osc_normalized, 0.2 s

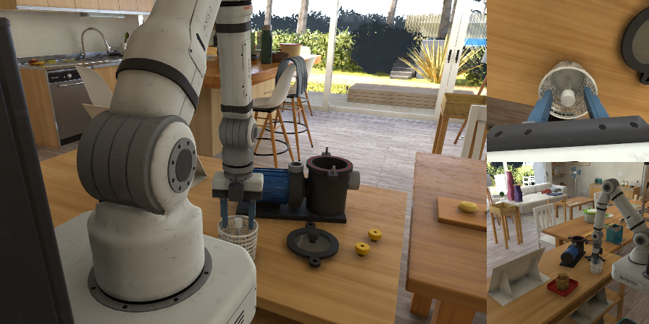R 397 47 95, -1 0 -100, 36 -93 0, 50. Base. Camera -240 -296 528, 83 43 -36, 46 -89 1

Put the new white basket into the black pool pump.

[0.000, 0.000, 0.000, 0.000, 0.000, 0.000, 0.81, 0.000, 0.000, 0.000]
